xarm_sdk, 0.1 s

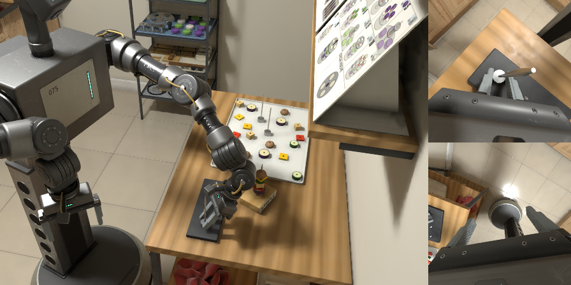R 402 -309 224, 0 0 -100, -57 -82 0, 110. L 598 9 36, -40 -38 -84, -69 72 0, 27. Base. Camera 1005 -741 1053, -35 69 -63, 88 48 3
right.set_servo_cartesian([402.1, -309.5, 223.8, -179.9, 0.0, -34.9])
right.set_gripper_position(850)
left.set_servo_cartesian([597.9, 9.0, 36.5, 179.8, -33.1, -136.2])
left.set_gripper_position(207)
base.move(0.0, 0.0, 0.0)

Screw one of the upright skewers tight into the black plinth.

right.set_servo_cartesian([402.4, -309.4, 223.7, -179.9, 0.1, -34.9])
left.set_servo_cartesian([598.1, 7.9, 35.3, 179.8, -33.1, -136.2])
left.set_gripper_position(323)
